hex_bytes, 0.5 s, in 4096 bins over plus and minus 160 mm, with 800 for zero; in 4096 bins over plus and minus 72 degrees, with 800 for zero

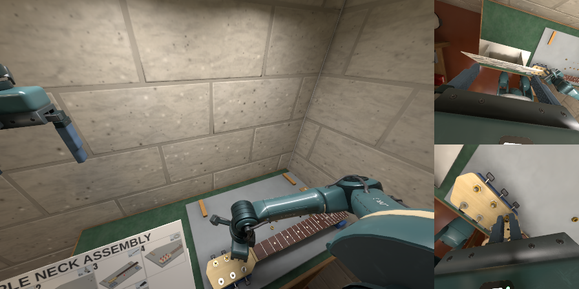R 69 576 227, -1 100 -1, 16 1 99, 12. L -315 162 198, 0 100 0, 93 0 37, 110. Base. Head -22 32. Camera 650, 0 53 85, 100 0 0

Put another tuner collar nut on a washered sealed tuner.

7FE80D83F800800800EDD800800800800800800000800800800800800
